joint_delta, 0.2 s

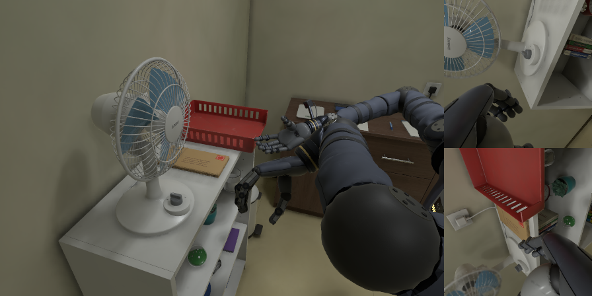R joints 55 86 -67 127 -18 -6 -107, 533 -237 446, 55 72 43, 62 1 -79, 96, tips 15 -12 123, 21 106 124, 4 106 125, -13 107 122, -28 104 102. L joints 119 21 -102 117 67 -108 72, 490 117 440, 13 61 -78, -99 9 -9, 48, tips 14 -15 124, 21 -78 125, 4 -79 125, -12 -79 122, -27 -81 109. Torso joints 734. Camera 426 536 855, 28 -80 -53, -94 -33 0

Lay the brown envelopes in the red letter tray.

R560417452501671380522500t500500500i500500500 L499500499499500500499499t500500500i500500500r500500500l500500500
